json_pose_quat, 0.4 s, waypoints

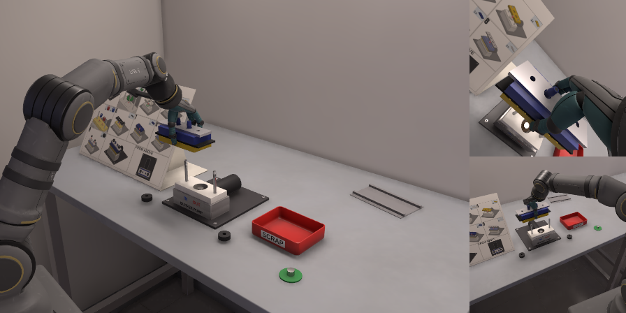R 561 187 1044, 0 0 -100, 99 12 0, 52, tips 12 7 104, 17 71 105, 3 72 105. Base. Camera -79 -747 1459, 60 70 -38, 76 -65 0
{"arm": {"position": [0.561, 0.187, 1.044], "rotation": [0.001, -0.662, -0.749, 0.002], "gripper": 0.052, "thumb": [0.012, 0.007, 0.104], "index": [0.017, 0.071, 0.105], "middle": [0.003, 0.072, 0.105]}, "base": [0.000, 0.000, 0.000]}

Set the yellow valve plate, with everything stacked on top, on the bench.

{"arm": {"position": [0.506, 0.320, 0.981], "gripper": 0.037, "thumb": [0.015, 0.040, 0.097], "index": [0.017, 0.049, 0.102], "middle": [0.003, 0.060, 0.103]}}
